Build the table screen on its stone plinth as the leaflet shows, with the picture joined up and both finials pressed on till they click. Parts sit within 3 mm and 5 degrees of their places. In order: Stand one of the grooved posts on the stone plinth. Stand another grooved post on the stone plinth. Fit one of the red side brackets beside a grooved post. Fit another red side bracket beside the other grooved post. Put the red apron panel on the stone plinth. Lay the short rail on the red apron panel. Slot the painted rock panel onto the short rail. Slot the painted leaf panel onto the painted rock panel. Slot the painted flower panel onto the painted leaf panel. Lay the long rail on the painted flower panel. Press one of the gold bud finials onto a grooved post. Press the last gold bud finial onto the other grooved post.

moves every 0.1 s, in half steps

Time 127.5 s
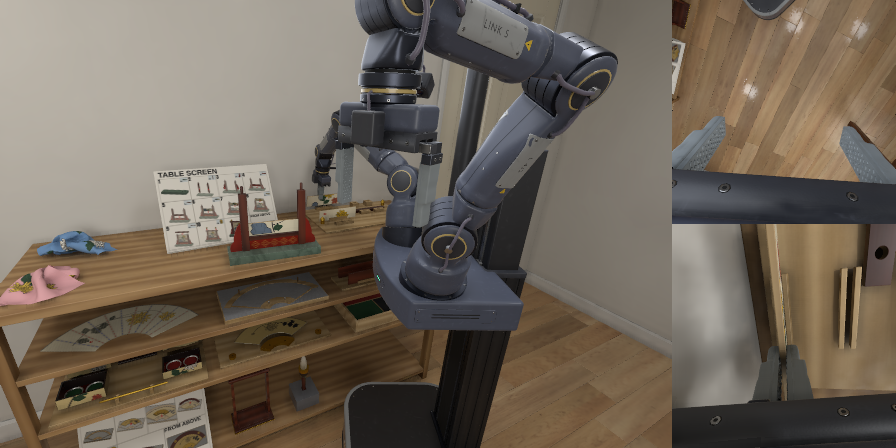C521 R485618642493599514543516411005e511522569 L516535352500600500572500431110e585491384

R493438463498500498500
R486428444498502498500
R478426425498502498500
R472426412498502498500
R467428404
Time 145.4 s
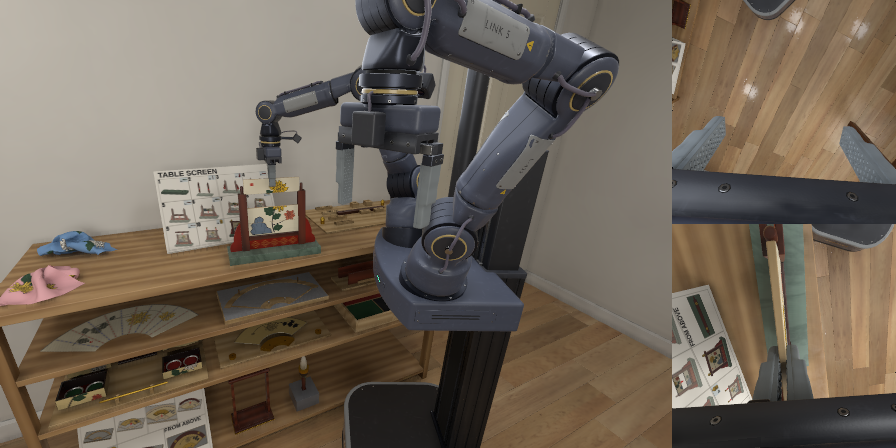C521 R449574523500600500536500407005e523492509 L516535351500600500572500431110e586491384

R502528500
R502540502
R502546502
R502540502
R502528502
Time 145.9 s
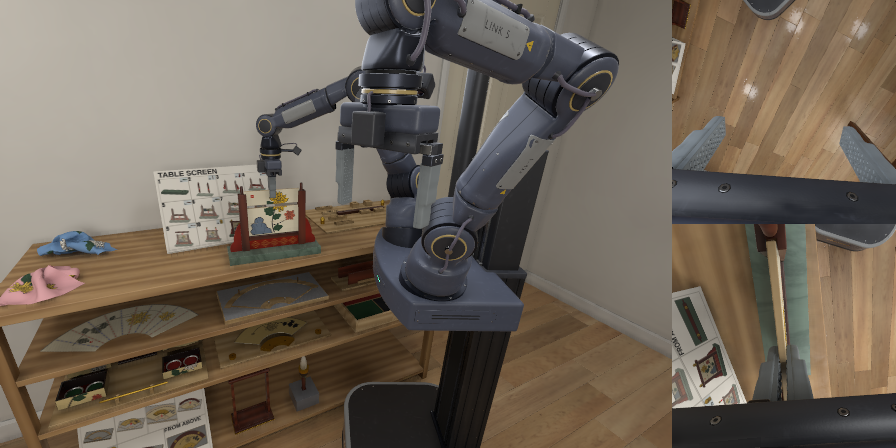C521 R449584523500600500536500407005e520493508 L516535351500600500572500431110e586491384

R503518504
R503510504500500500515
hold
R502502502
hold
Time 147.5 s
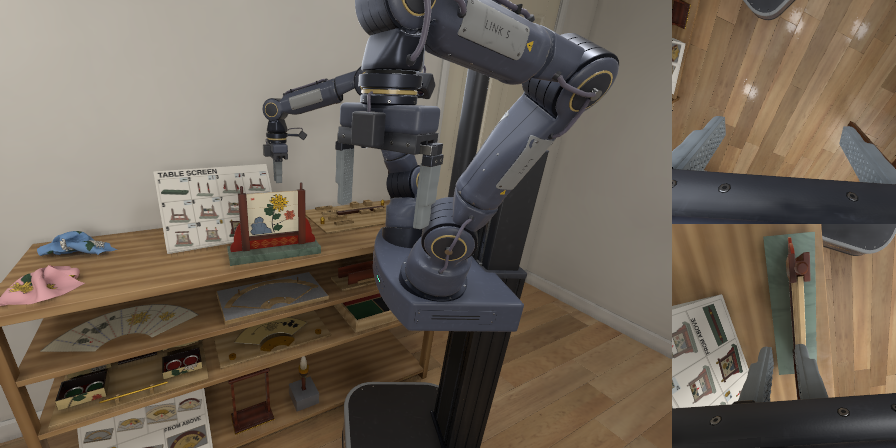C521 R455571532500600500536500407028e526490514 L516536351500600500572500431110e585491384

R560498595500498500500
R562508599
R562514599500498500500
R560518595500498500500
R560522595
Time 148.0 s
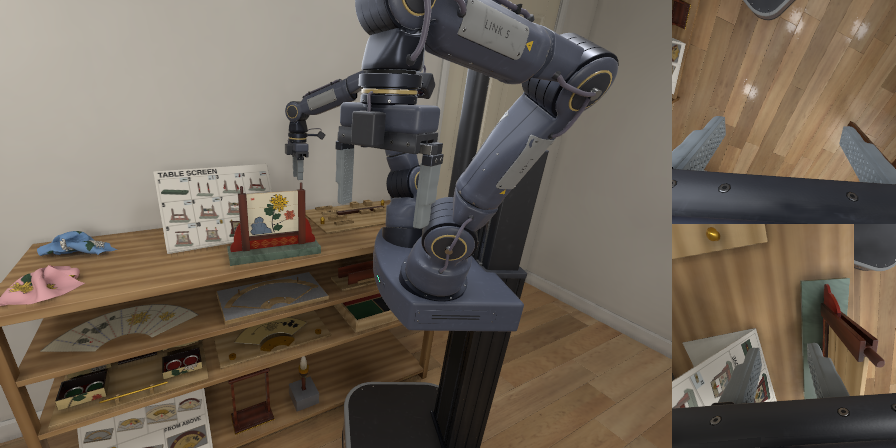C521 R469574557499600500538500407044e535487526 L516535352500600500572500431110e585491384

R559526593502498500500e512500532
R559532591
R561534591500498500500
R563536592500498500500
R563536590
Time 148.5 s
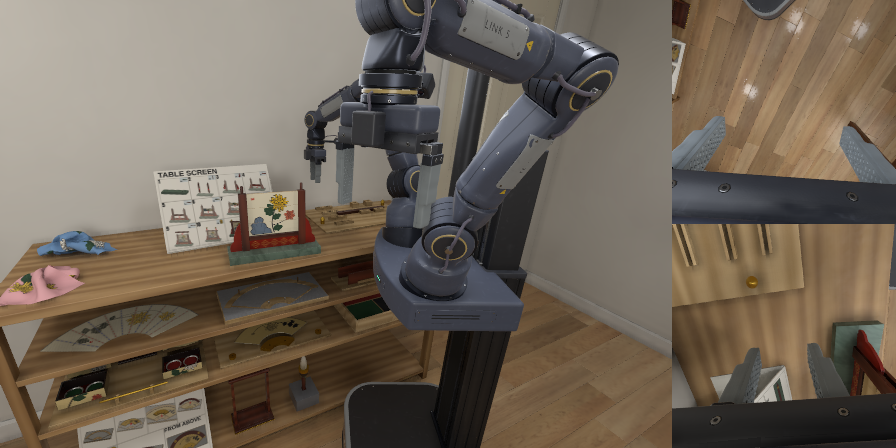C521 R484583580500600499540500408044e537487535 L516535352500600500572500431110e585491384

R562538588502498500500
R565538590502498500500
R567540590
R569540589500498500500
R568540585e471528542
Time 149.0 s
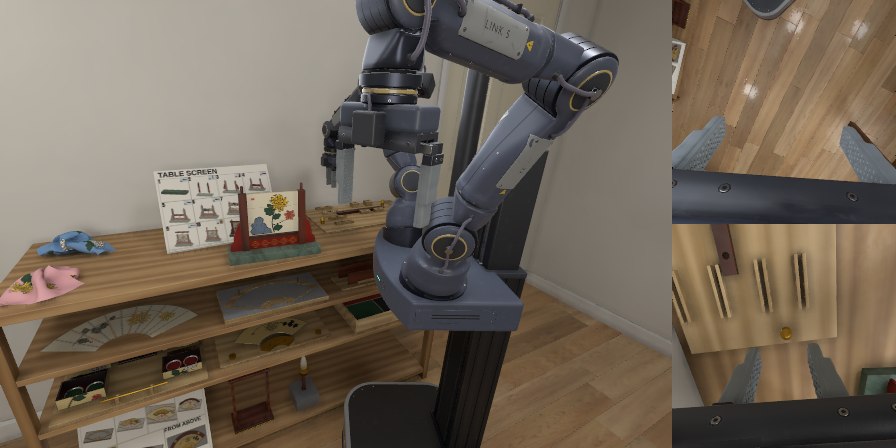C521 R500593603500600499541499409044e533492545 L516535352500600500572500431110e585491384

R567540590502498502500
R565540590502498500500
R566534586
R570532583500498500500
R567528578
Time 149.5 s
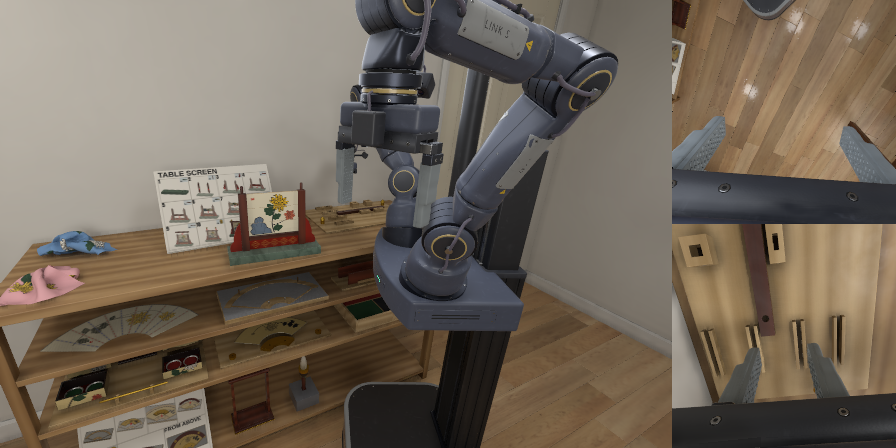C521 R517603625500600499543499410044e527501559 L516535352500600500572500431110e585491384

R557526569502498502500
R542518551
R526510534
R513502516
R505498505
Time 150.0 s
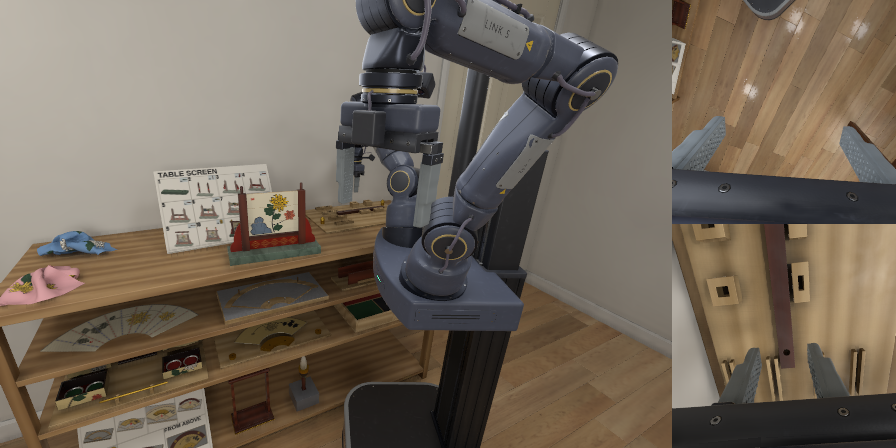C521 R525607636500600500543500410044e527508568 L516535352500600500572500431110e585491384

R502498500
hold
hold
hold
R501498496
R499498496
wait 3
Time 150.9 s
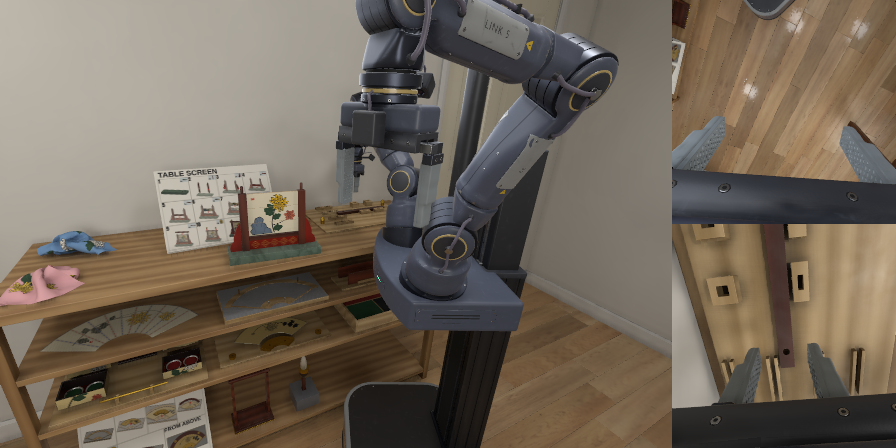C521 R525606635500600500543501410044e527508568 L516535352500600500572500431110e585491384

R502524500e487514506
R502548500
R502568502
R500572502500498500500
R502572502
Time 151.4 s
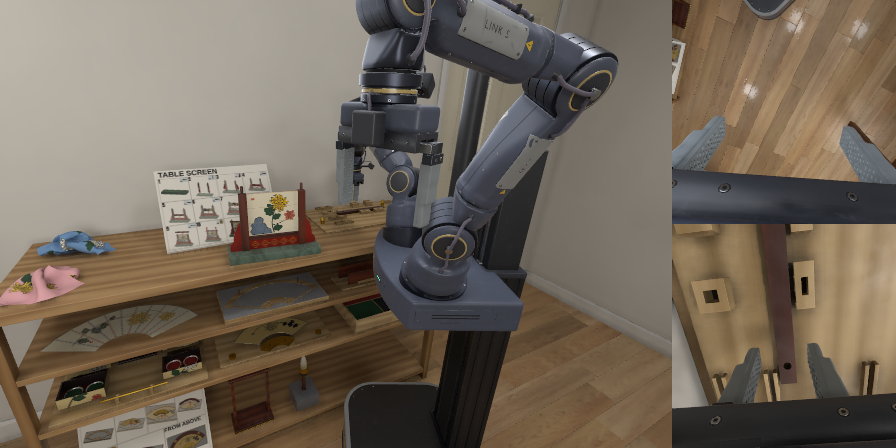C521 R524619636500600500543500410044e524514572 L516535352500600500572500431110e585491384

R502566502
R502556500
R504546497
R503534495
R502520500
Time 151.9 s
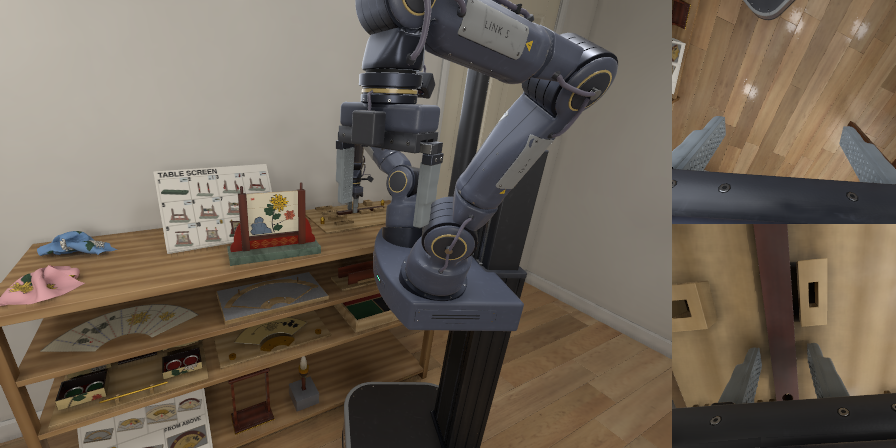C521 R525633636500600500544500410044e522522577 L516535352500600500572500431110e585491384

R500510500
R500502500
hold
R502496498500500500460
R502498498500500500460
R502498500500500500460
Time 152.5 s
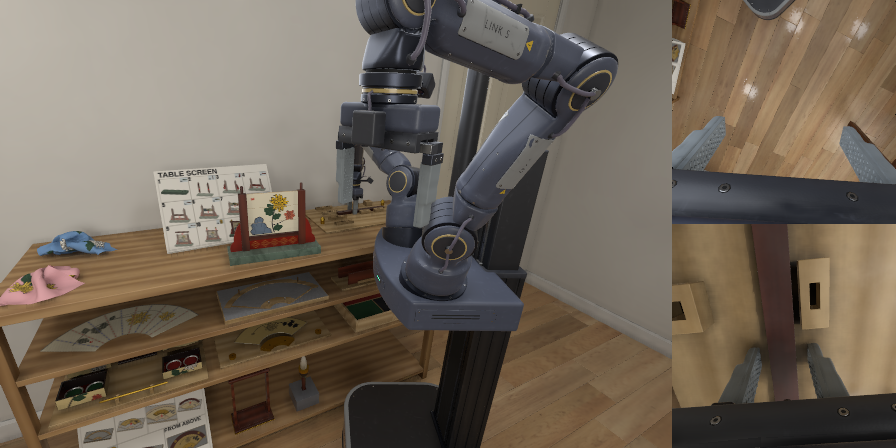C521 R525634636500600500544500410044e522523578 L516535352500600500572500431110e585491384

hold
R502498500500500500460
hold
hold
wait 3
R502482500
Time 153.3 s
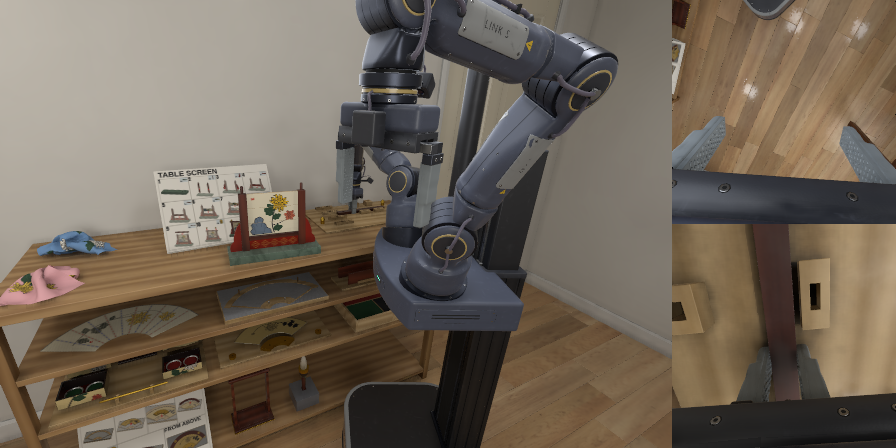C521 R525634636500600500544500410023e522523578 L516535352500600500572500431110e585491384

R500464498e497480484
R489442484
R475430464500502500500
R459426440
R447428422
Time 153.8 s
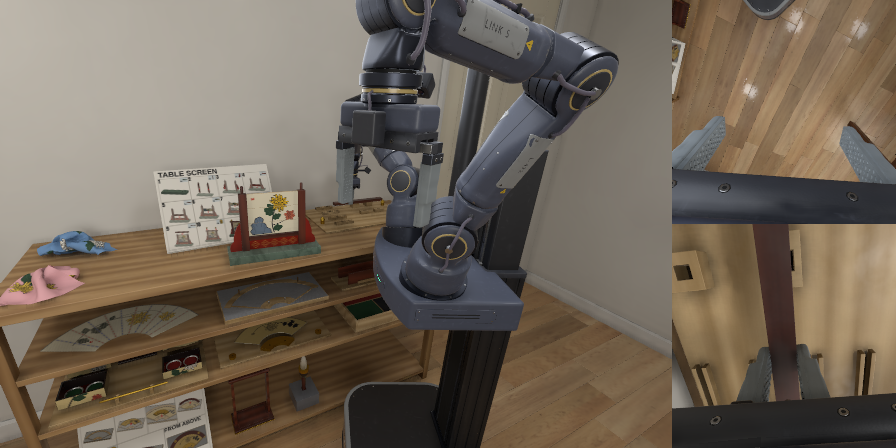C521 R519619627500600500543501410023e522512569 L516535352500600500572500431110e585491384

R442430415
R442430415500502500500
R442434413e515446422
R438436405
R439440407498502498500
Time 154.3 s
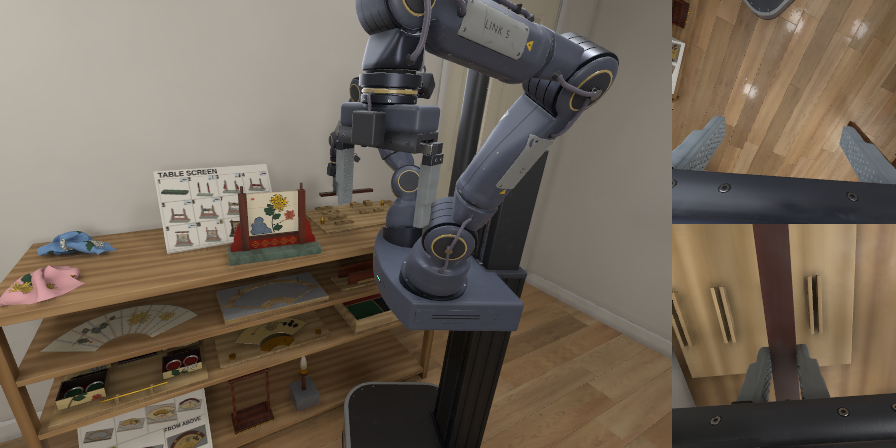C521 R503602604499600501542501409023e526496549 L516535352500600500572500431110e585491384

R435440410
R436442416
R437442418500502500500
R436444416
R438448414e513486457
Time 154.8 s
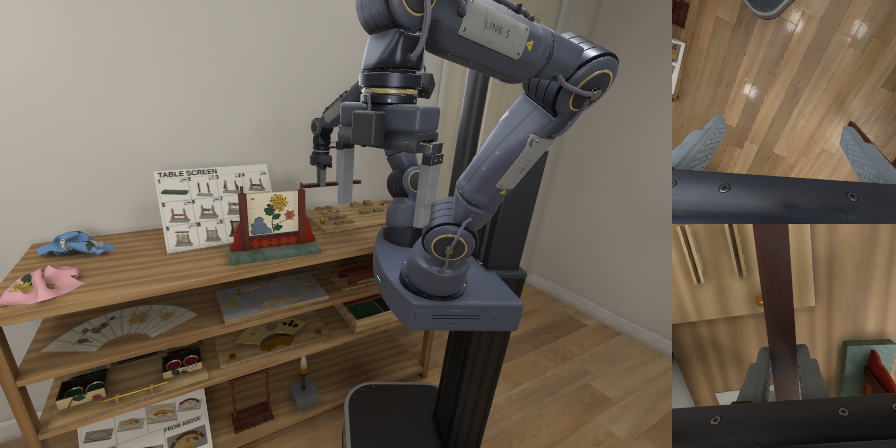C521 R487587582500600501540501408023e534489536 L516535352500600500572500431110e585491384

R436452414
R434454412498502500500
R437456410
R441456407500502500500
R439458411500502500500e481502453
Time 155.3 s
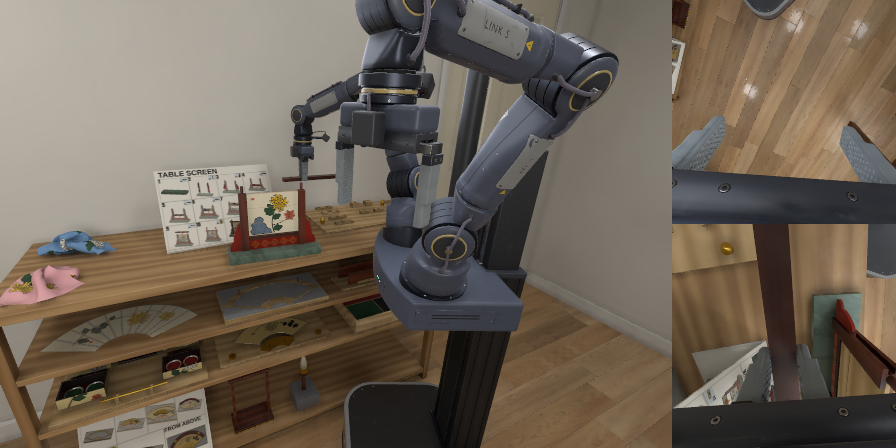C521 R471576559500600501539501408023e534487526 L516535352500600500572500431110e585491384

R434460414
R430462415
R428462413498502500500
R432464413
R431468411500502500500
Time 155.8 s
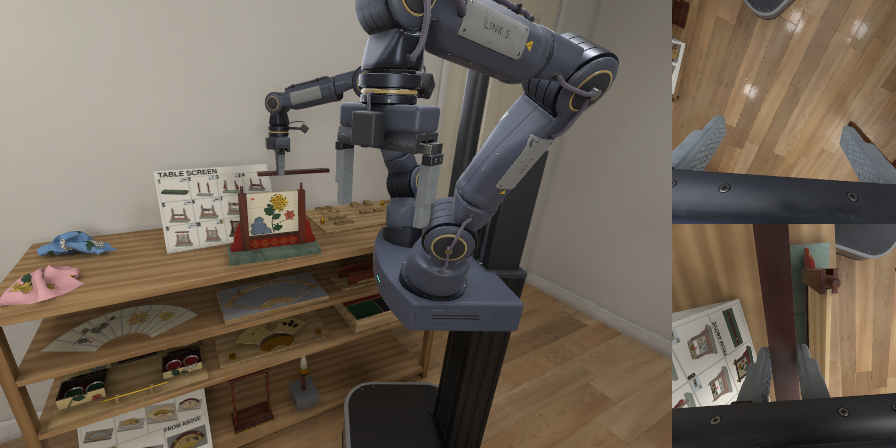C521 R452566537500600500537500407023e526490514 L515535351500600500572500431110e585491384

R432478413500502500500e455528451
R432488415
R442506427498502502500
R458522449
R477526472
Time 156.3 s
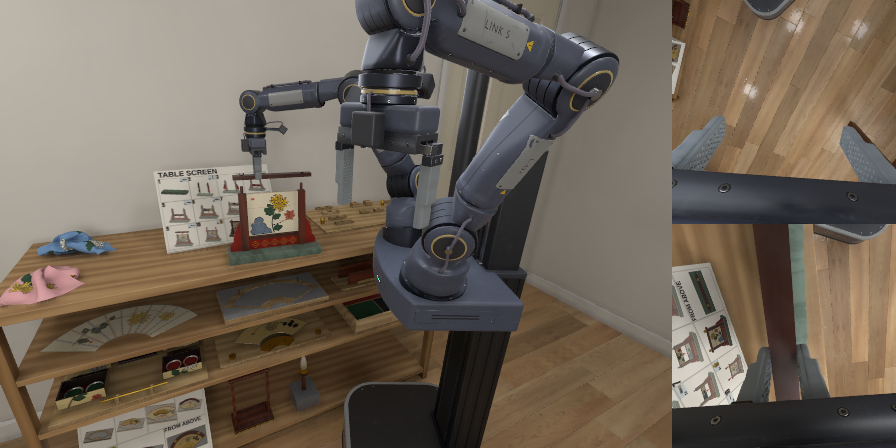C521 R438567518500600500536500407023e515497504 L516536351500600500572500431110e586491384

R492522491500500500500
R502512502
R505508503
hold
hold
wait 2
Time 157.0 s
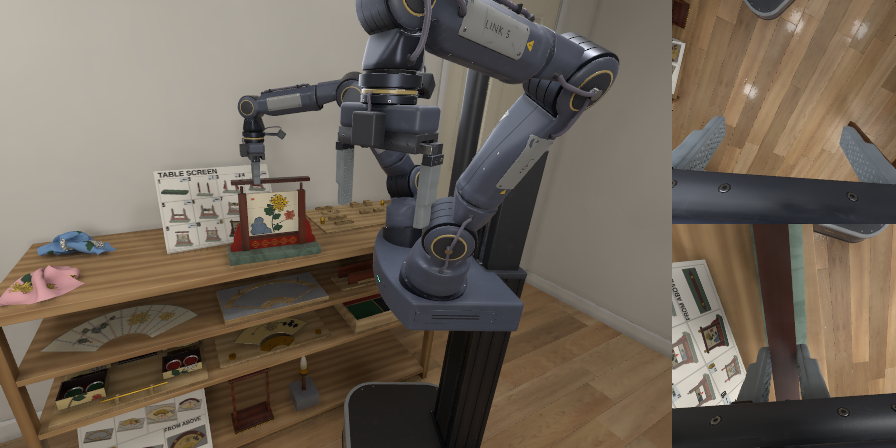C521 R437570518500600500536500407023e513498503 L516536351500600500572500431110e586491384

R503500504
R503500506
hold
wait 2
R504500501
R504504501
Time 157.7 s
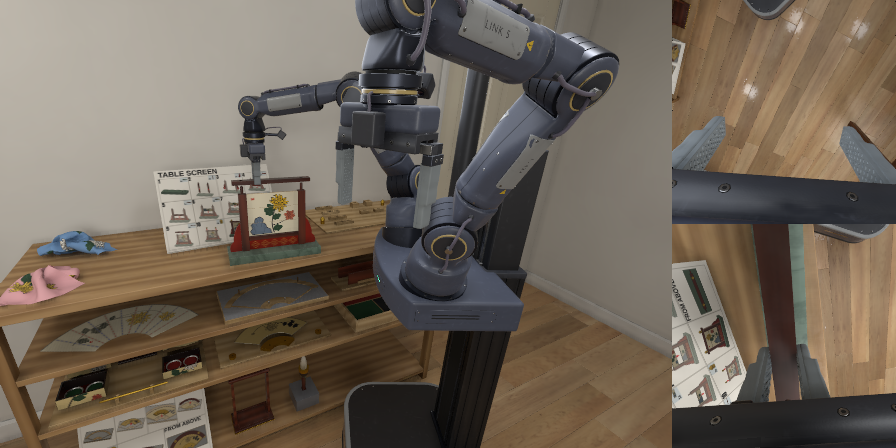C521 R438571518500600500536500407023e514498503 L516536351500600500572500431110e586491384

R505506503
R505506503
R504506501
R502506502
R502508502
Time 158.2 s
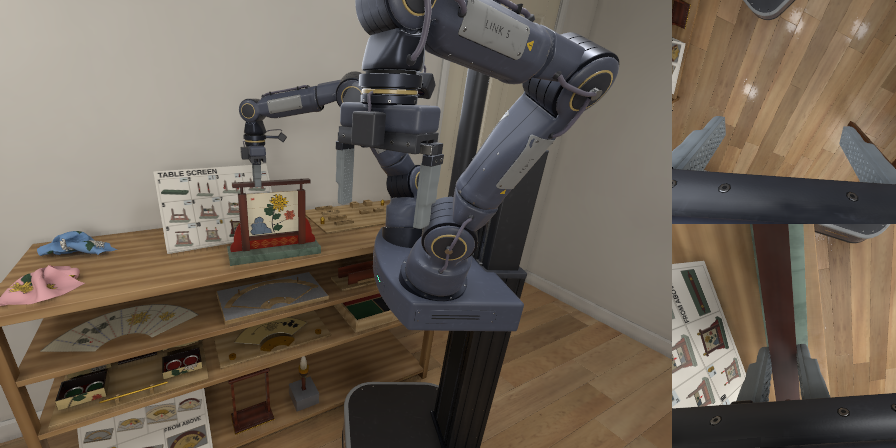C521 R438573519500600500536500407023e514498503 L516536351500600500572500431110e586491384

R500510502
R502510500
R502510500
R502510502
R502510502e497506492
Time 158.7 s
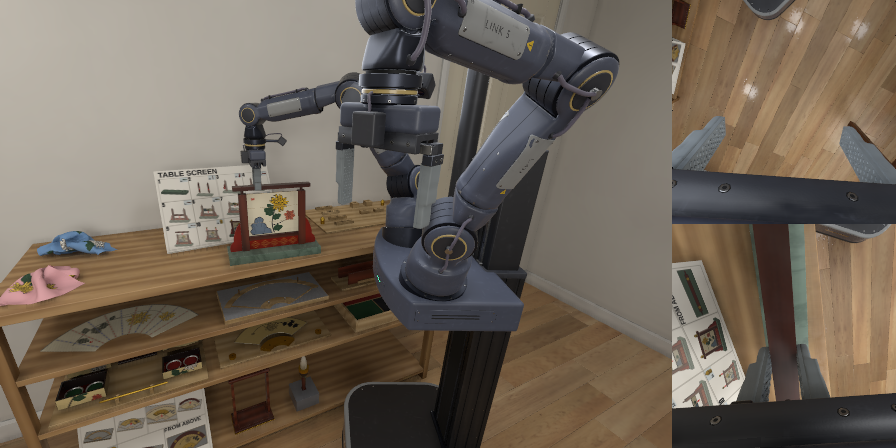C521 R438576519500600500536500407023e513499503 L516536351500600500572500431110e586491384

R502510502
R504510501
R502510502
R502508502
R502506502500500500515
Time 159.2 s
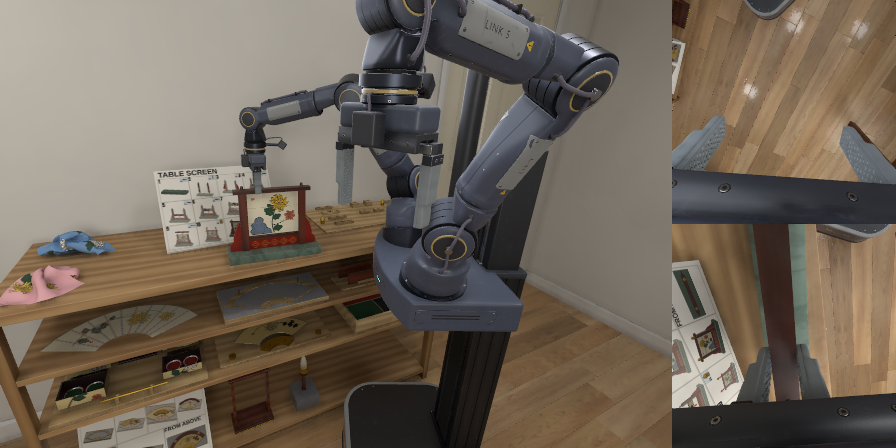C521 R438578518500600500536500407023e512500502 L516535351500600500572500431110e586491384

R502502502
hold
hold
hold
hold
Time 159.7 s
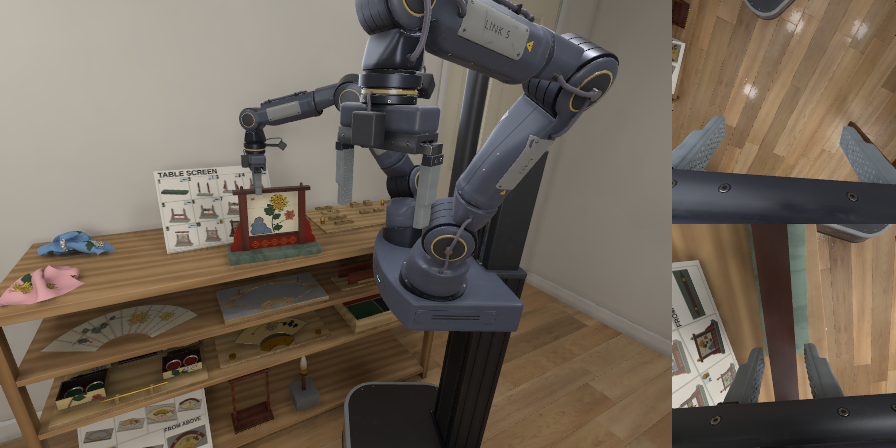C521 R438579518500600500536500407038e512500502 L516536351500600500572500431110e586491384

hold
hold
R500476500
R500452500
R505440507
R516446520500500500505
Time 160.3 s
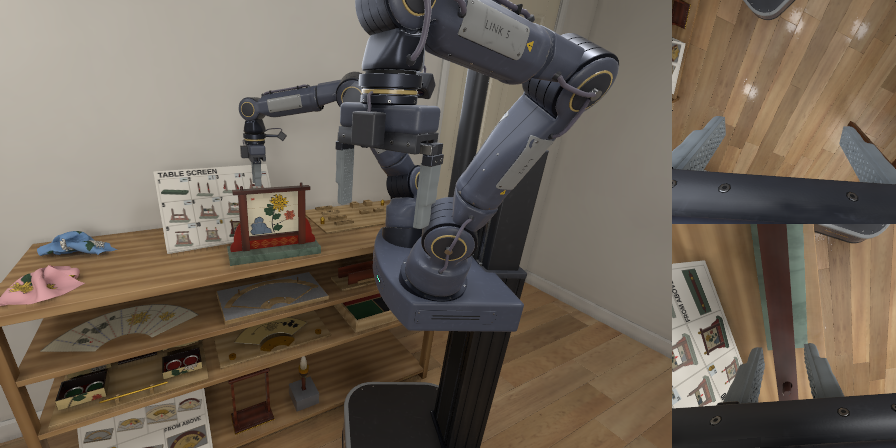C521 R438570519500600500536500407038e514498503 L516536351500600500572500431110e586491384

R536462544
R557478569500498498500e539470528
R574496584501498496500
R581506589503498493500
R581516589503498493500
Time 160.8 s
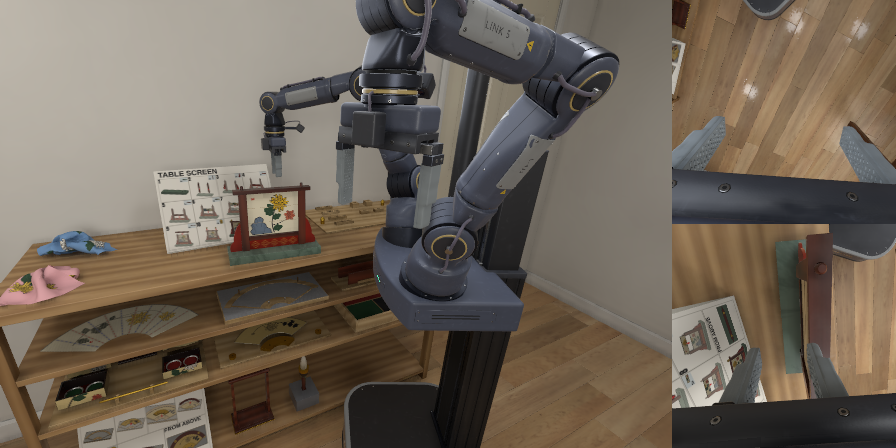C521 R454567537503600501537500407043e523491511 L516535351500600500572500431110e586491384

R581522589503498493500
R583526591505498491500
R583526587505498491500e526490530
R584526585504498489500
R583528581504500489500
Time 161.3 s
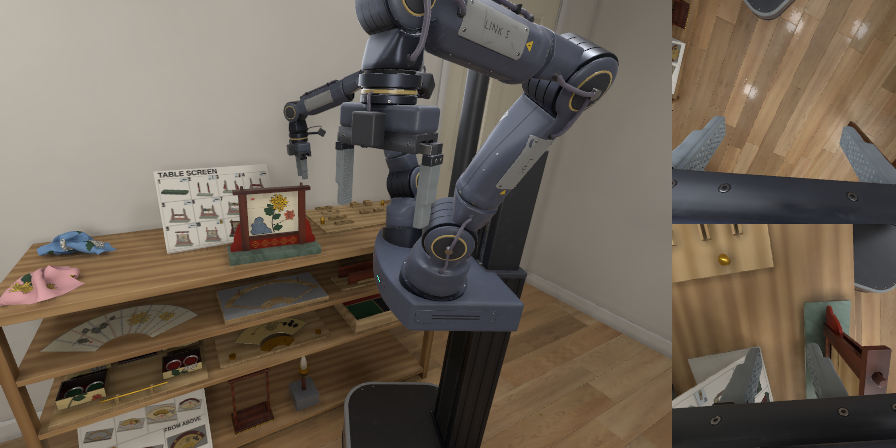C521 R474574559510599504539500408043e531488520 L516535351500600500572500431110e585491384

R578528584505500491500
R575530590505498491500
R575530590503498493500
R574530586503498493500e501504530
R576532586
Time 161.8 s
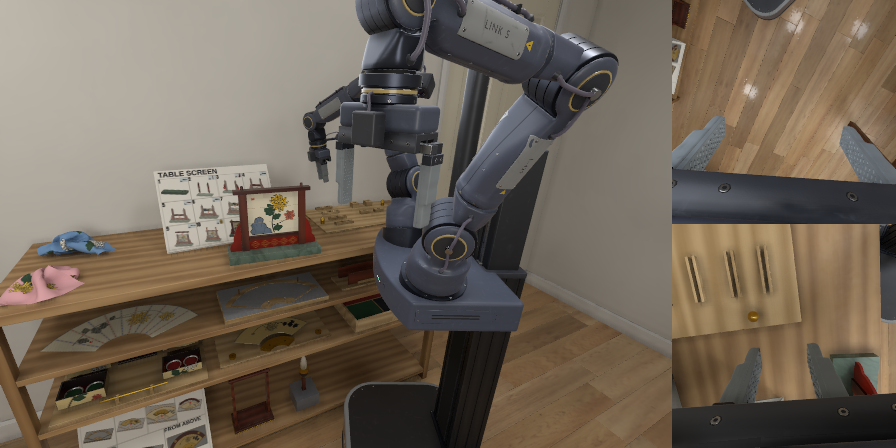C521 R493582582517598507540500408043e534487530 L516535352500600500572500431110e585491384

R576536582503500495500
R573538580502500498500
R571540581
R574540584500498502500
R574540584
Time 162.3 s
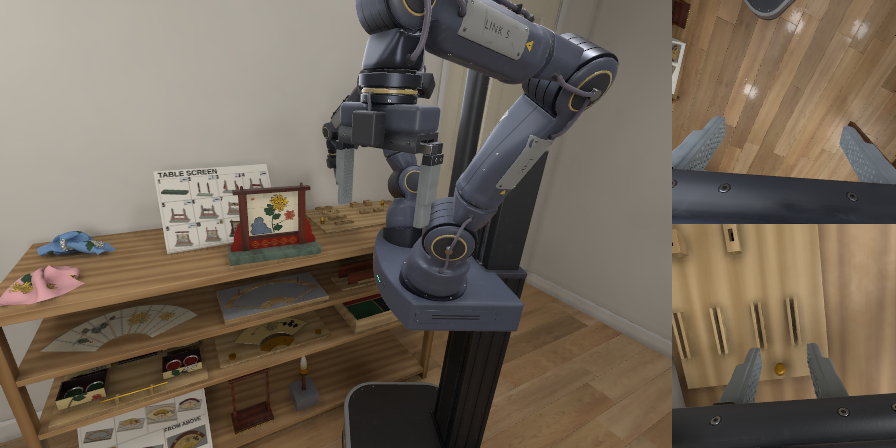C521 R511593603517598508541500409043e532491540 L516535352500600500572500431110e585491384

R576538584499498504500e485524551
R573534580499498506500
R573534580497498509500
R571534581497500509500
R575534580497500509500
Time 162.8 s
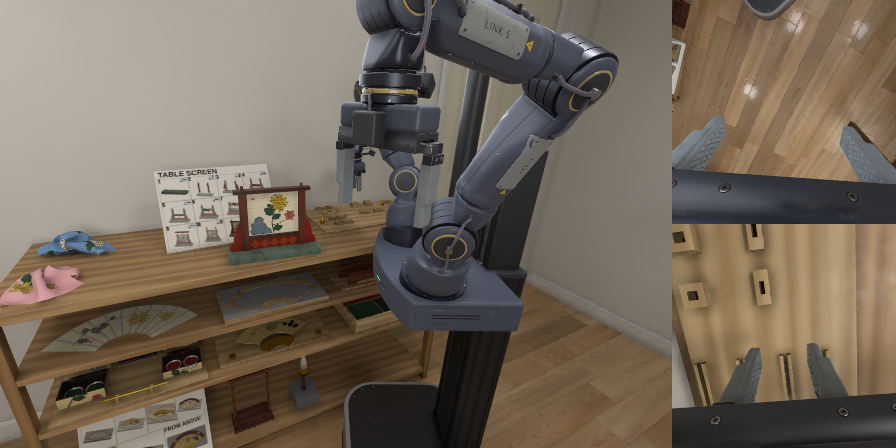C521 R530602624512599505542500409043e529498555 L516535352500600500572500431110e585491384

R575530580497500509500
R577530580498498511500
R575532578498498511500
R576536582497500509500
R570534583497500507500e522574579
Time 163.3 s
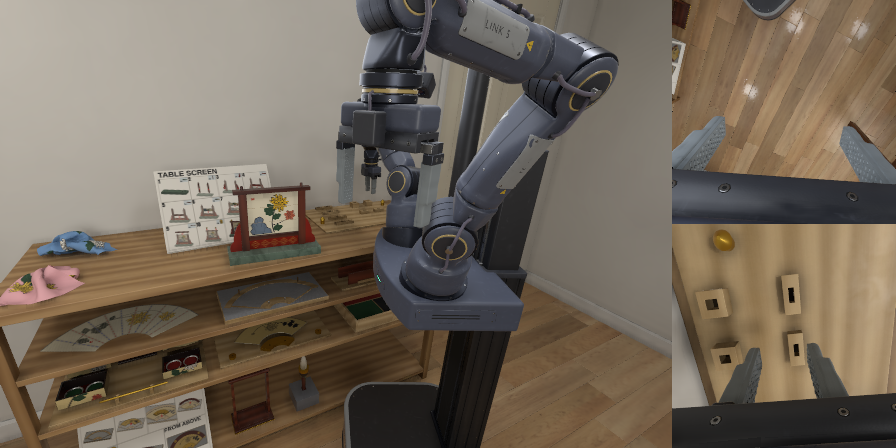C521 R548611644504600502542500409043e533511574 L516535352500600500572500431110e585491384

R573530589497500507500
R571524591499498506500
R566520586
R556518575501500504500
R540512554
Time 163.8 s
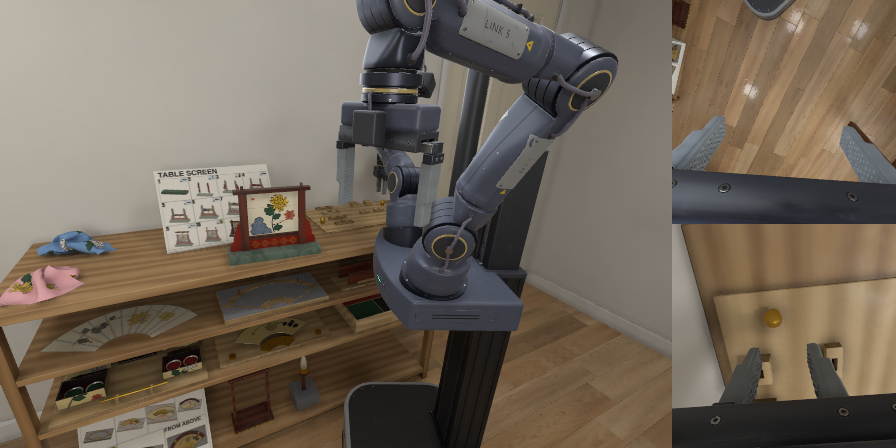C521 R564617666500600500543500410043e544532593 L516535352500600500572500431110e585491384

R529508537
R513502518
R505500505
hold
hold
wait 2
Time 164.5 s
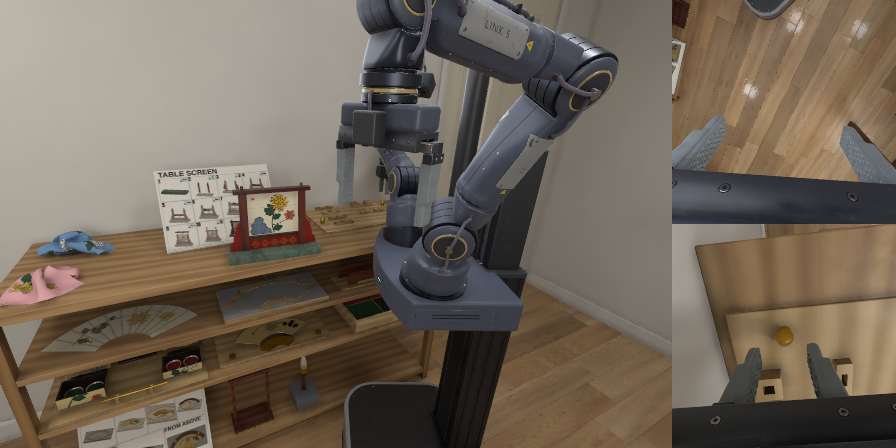C521 R567618670500600501543501410043e549538596 L516535352500600500572500431110e585491384

R497496496
hold
hold
hold
R500518498
R500538498
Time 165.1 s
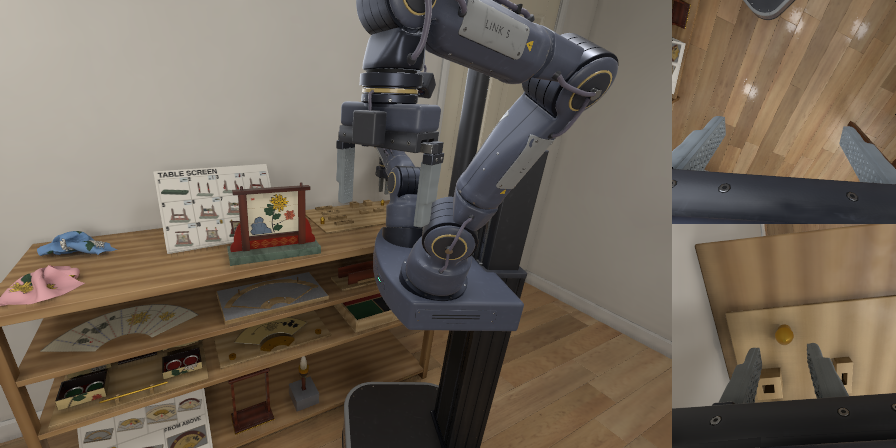C521 R566618669500600501543501410043e548538596 L516535352500600500572500431110e585491384

R500556498
R502556500
R504550499
R504536499
R502524498
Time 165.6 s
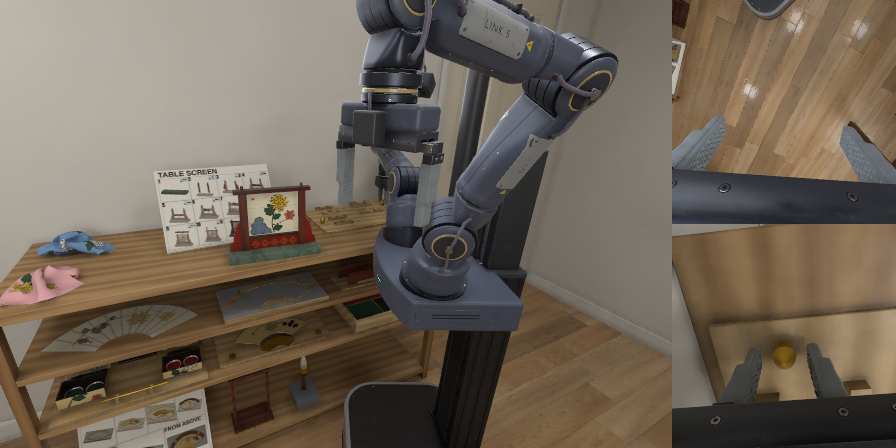C521 R566632669500600500543500410043e549545598 L516535352500600500572500431110e585491384

R502514500500500500500
hold
hold
R500498498
R500498498500500500477
hold
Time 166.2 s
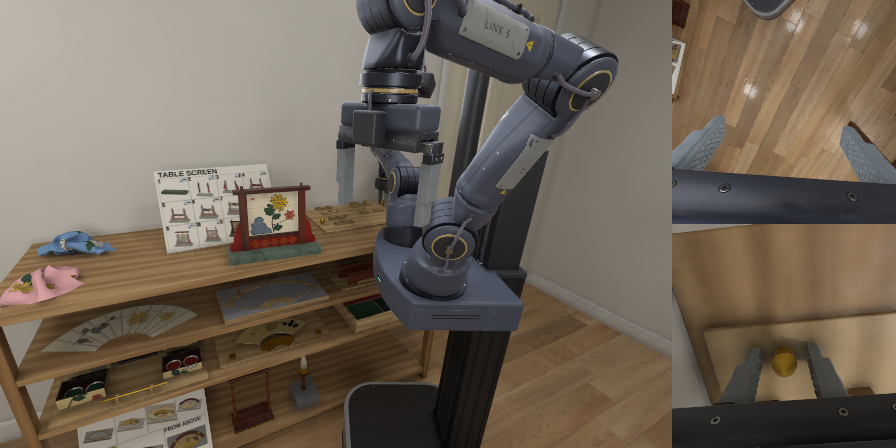C521 R566634670500600500543500410043e549546599 L516535352500600500572500431110e585491384

hold
hold
hold
hold
hold
R500498498500500500497
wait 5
R502482498e493494497
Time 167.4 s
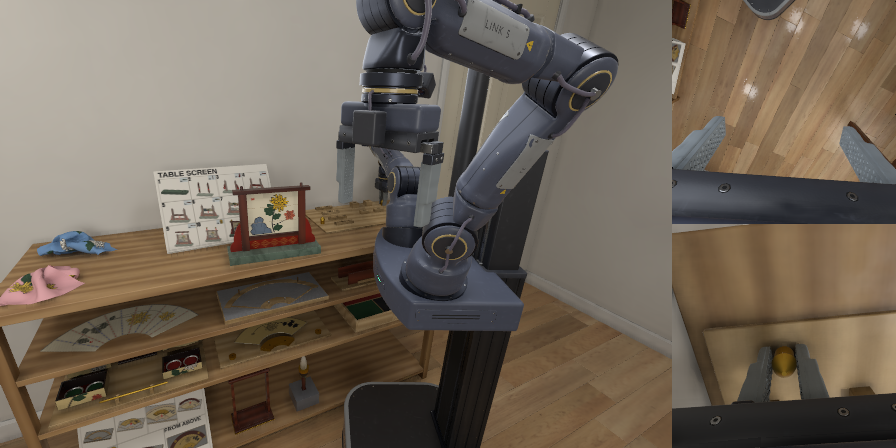C521 R566633669500600500543500410022e549547599 L516535352500600500572500431110e585491384

R499466496
R494452489
R485444474
R469438451501500496500
R454440427503500493500
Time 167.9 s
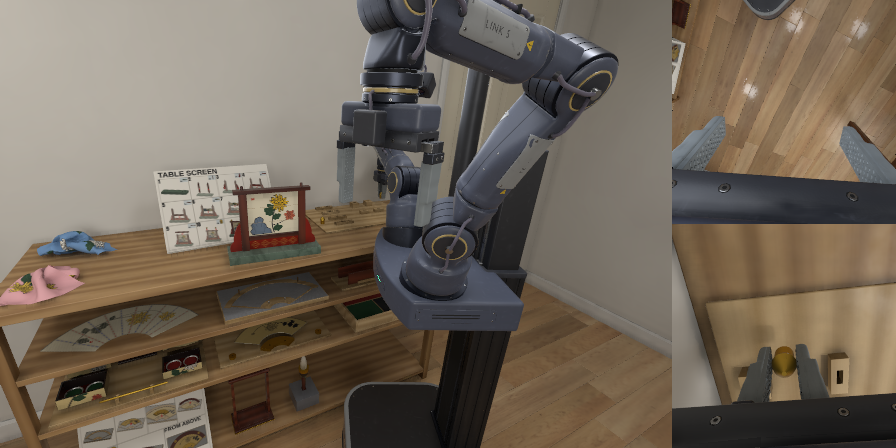C521 R562621663502600501543500410022e544535594 L516535352500600500572500431110e585492384

R442444413505500491500
R439448411506500487500
R439452411505500485500e444416414
R439454411507500482500
R439454409507500482500
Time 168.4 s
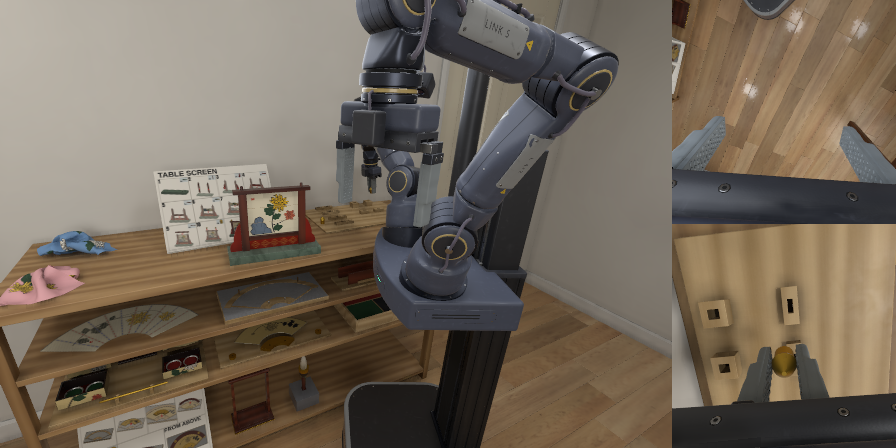C521 R547609640513599507543501410022e530511573 L516535352500600500572500431110e585491384

R439454409507500482500
R439454411507500482500
R439454411507500484500e481454406
R441450411505500485500
R441448409504500487500
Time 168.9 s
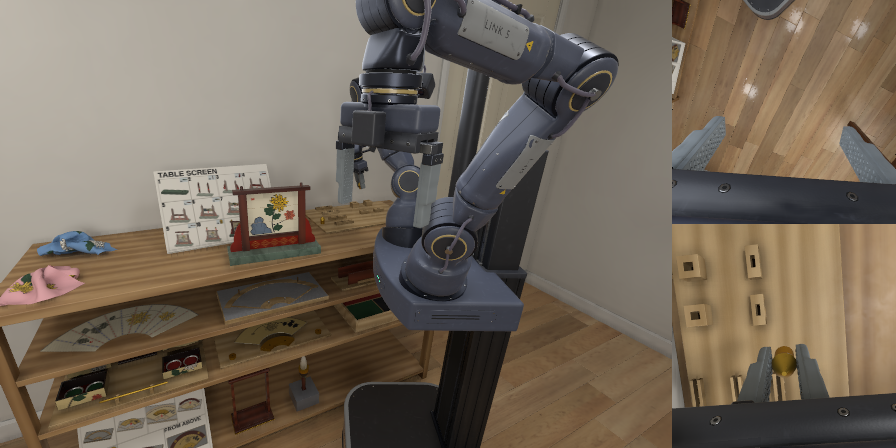C521 R531597617526596513544501410022e526497549 L516535352500600500572500431110e585492384

R439450411503500491500
R439452411501500494500e508472421
R441452409
R443452409498502500500
R440450405497502507500e535476435
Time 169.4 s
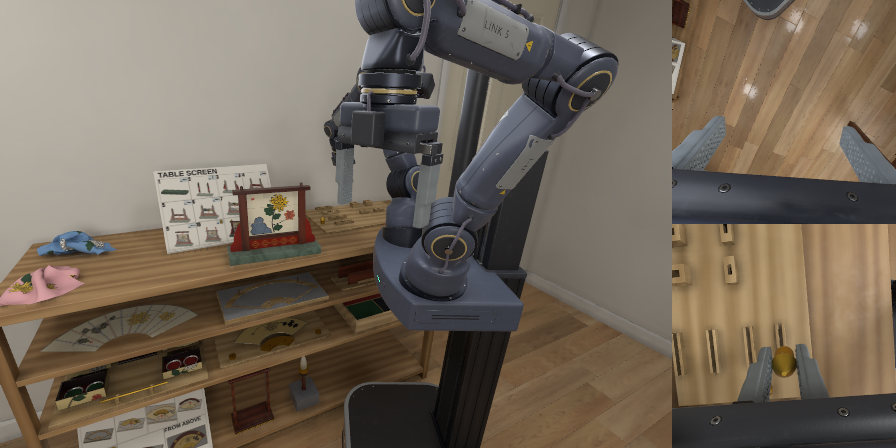C521 R516585594528595514543500410022e531489529 L516535352500600500572500431110e585491384

R439448407495500509500
R437450408494500511500
R438454412492500514500
R436460412491500516500
R431462409491500518500e523494457
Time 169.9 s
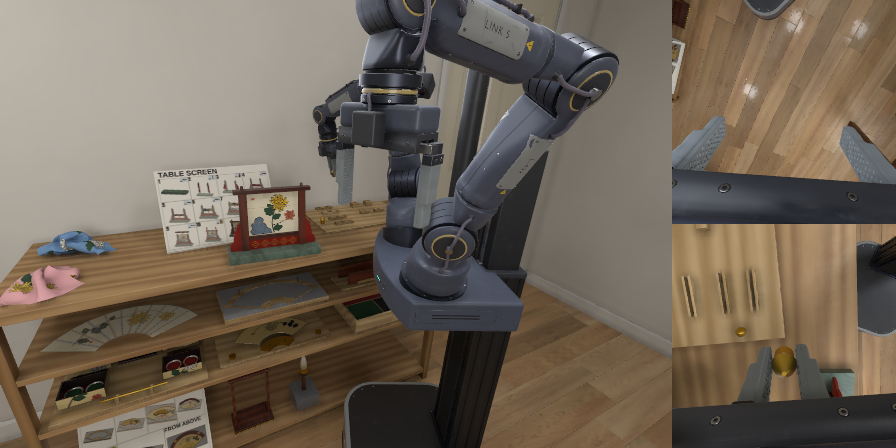C521 R500574571517598509544500410022e540484517 L516535352500600500572500431110e585491384

R429462407491500518500
R431462407491500518500
R432468404493500516500
R434472402492500514500
R435480400494500511500
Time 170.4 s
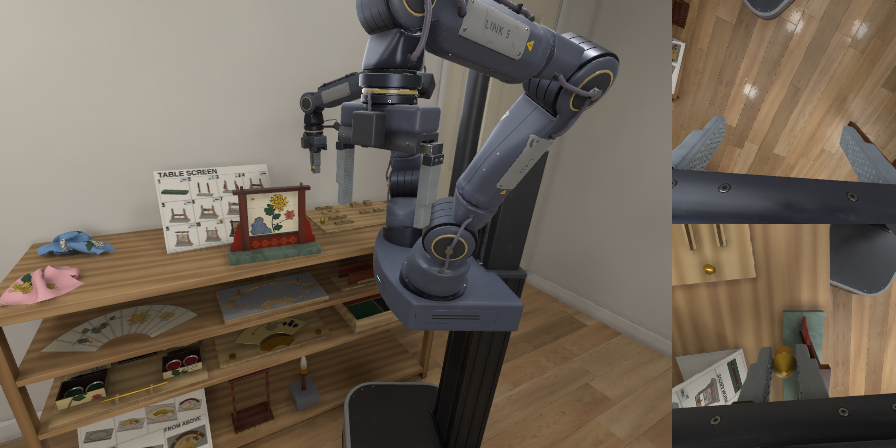C521 R483566546504600502543500410022e544484507 L516535351500600500572500431110e585491384

R438490401495500509500e488510455
R449508420497500507500
R464520447
R480524477
R493518497
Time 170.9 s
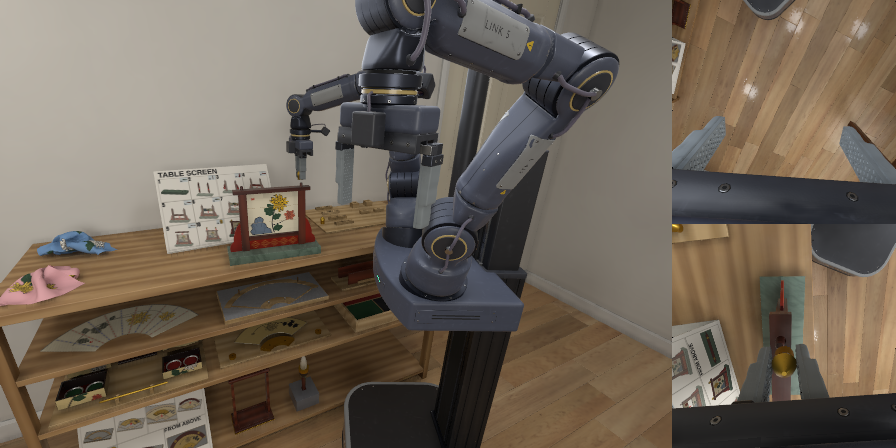C521 R473569531501600501543501410022e540487499 L516536351500600500572500431110e585491384

R501512504
R503506504
hold
hold
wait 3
R505500505
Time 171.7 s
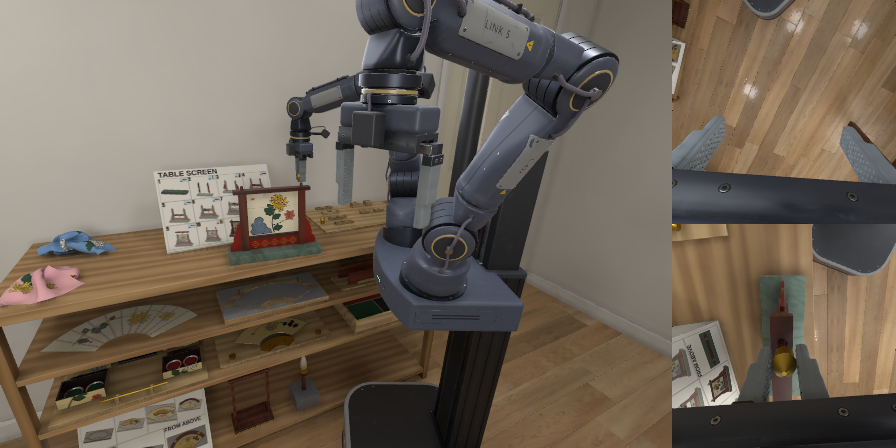C521 R473570531500600501543501410022e540487499 L516536351500600500572500431110e585491384

hold
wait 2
R502500502
R503504504
R505506503
R505506503
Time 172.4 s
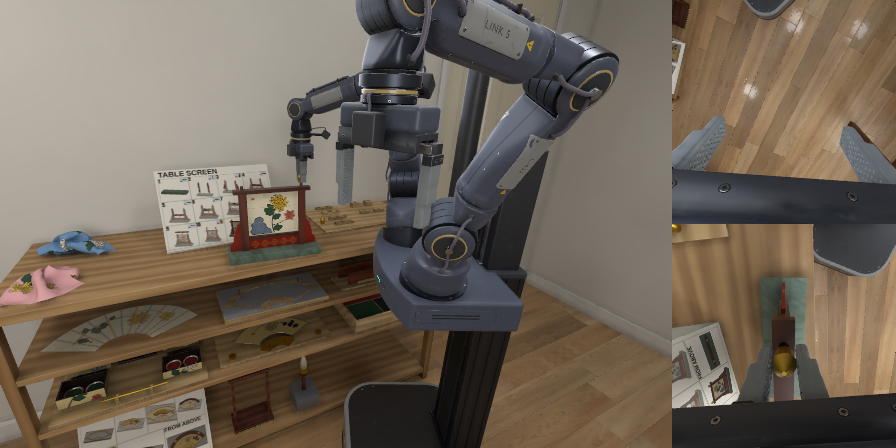C521 R473571532500600501543500410022e539487499 L516536351500600500572500431110e585491384

R502506502
R502506502
R502508502
R502508502
R502510502
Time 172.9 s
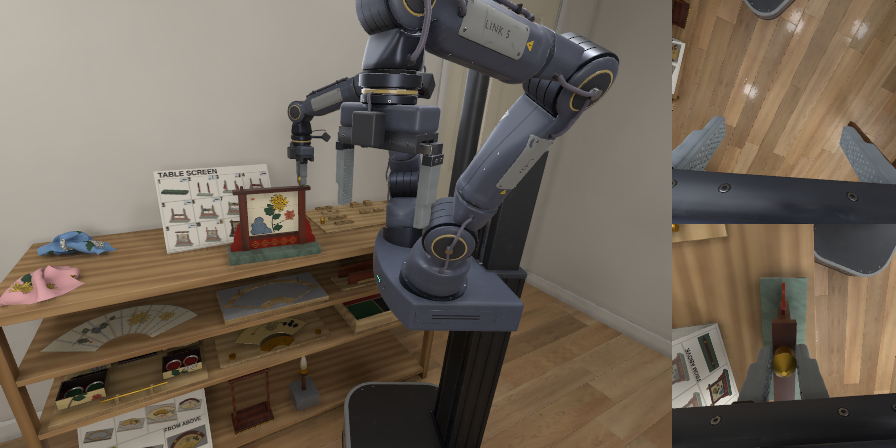C521 R473573532500600501543500410022e539487499 L516535351500600500572500431110e585491384

R502510502
R502510502
R502510502e495504493
R502510502
hold
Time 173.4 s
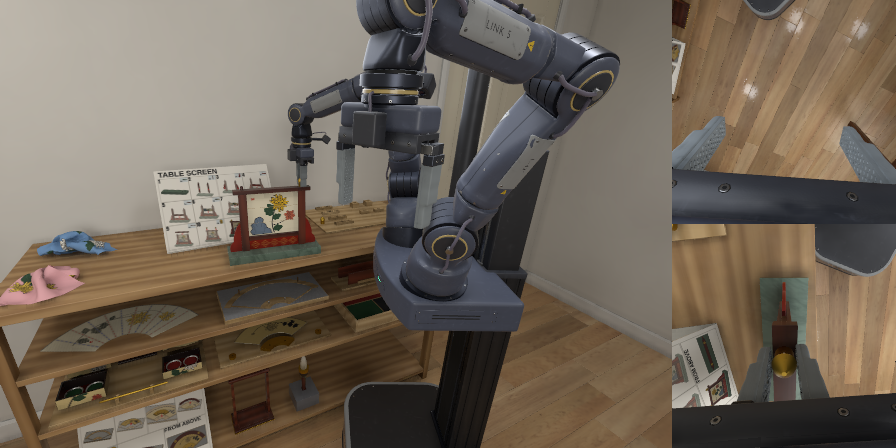C521 R473575532500600501543501410022e538487499 L516536351500600500572500431110e585491384

hold
hold
R502502502
R502498502500500500515
R502496502
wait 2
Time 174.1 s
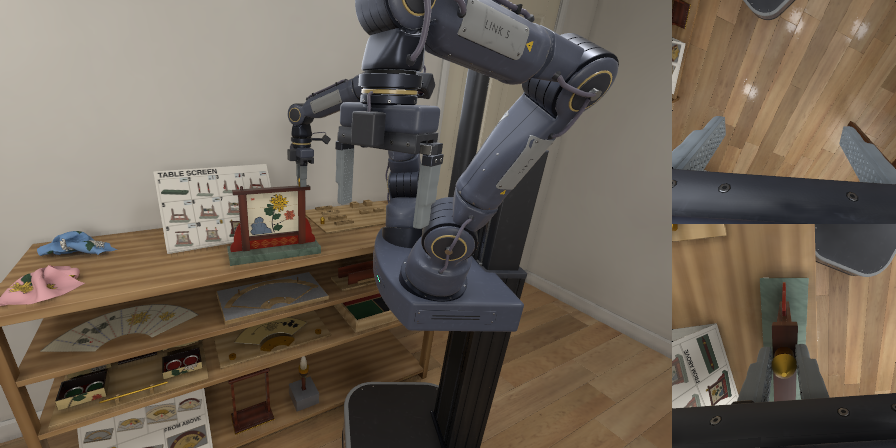C521 R473575532500600501543501410022e538487499 L516535351500600500572500431110e585491384

hold
hold
hold
hold
R502476502
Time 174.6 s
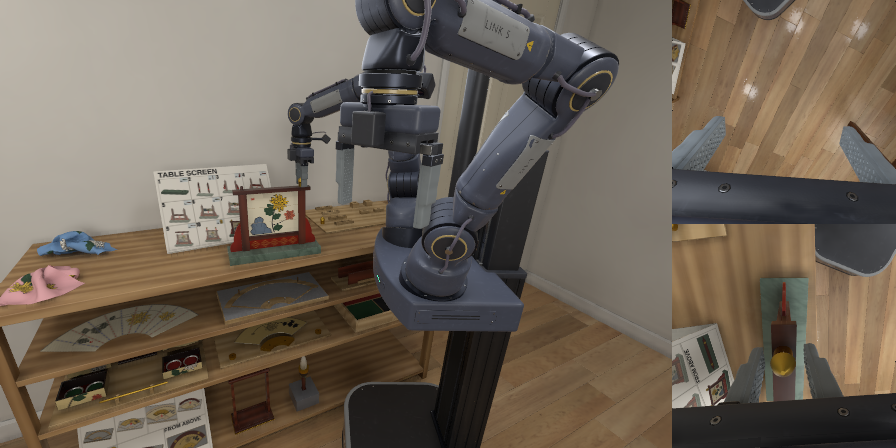C521 R473574532500600501543501410037e538487499 L516535351500600500572500431110e585491384

R505452503
R505442507
R507446515500500500506
R511458539e509494517
R517472564
